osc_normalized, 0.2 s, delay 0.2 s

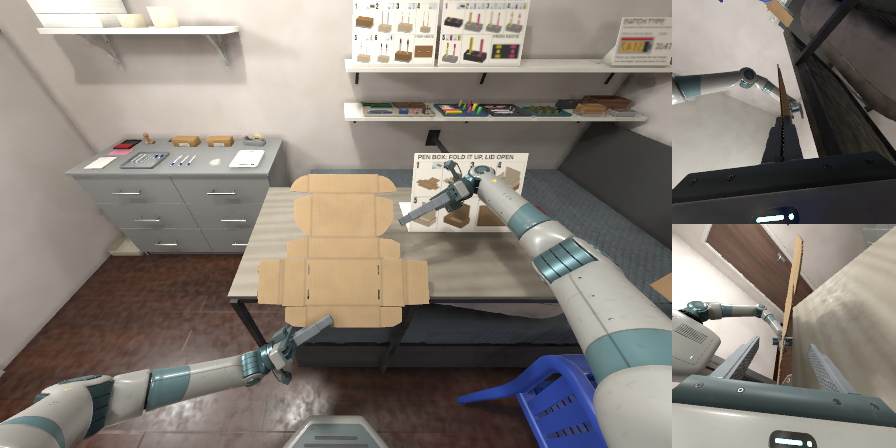R 645 -218 189, -37 88 -29, 61 0 -79, 90. L 421 22 2, 38 -85 37, 71 1 -71, 2. Base. Head 0 43. Camera 139 0 640, 73 0 -68, 0 -100 0

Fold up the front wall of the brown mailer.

[-0.060, 0.162, -0.048, 0.000, 0.000, 0.000, 0.21, 0.000, 0.000, 0.000, 0.000, 0.000, 0.000, 0.99, 0.000, 0.000, 0.000, 0.000, 0.000]
